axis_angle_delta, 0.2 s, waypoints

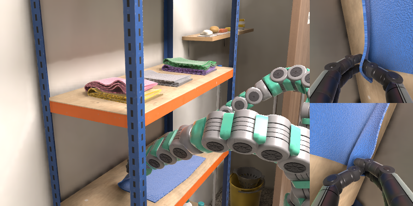R 625 -329 1032, 77 18 -62, 54 35 77, 0, tips 0 1 142, 12 -6 143, -12 6 148. L 753 53 1029, 65 -44 -62, -51 35 -79, 0, tips 0 7 145, 12 -3 147, -12 -7 148. Camera 246 1157 1671, 33 -90 -28, -94 -34 -1

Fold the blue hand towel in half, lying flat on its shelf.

right position: -6.9 1.6 -1.5; rotation: -0.18 0.96 0.22 6.8; thumb: 0.0 2.4 -1.7; index: 0.0 -1.8 -1.2; middle: 0.0 -2.7 -1.7
left position: -6.8 1.4 -1.3; rotation: 0.53 0.82 -0.22 6.9; thumb: 0.0 -3.3 -2.2; index: 0.0 2.6 -1.6; middle: 0.0 2.8 -1.6
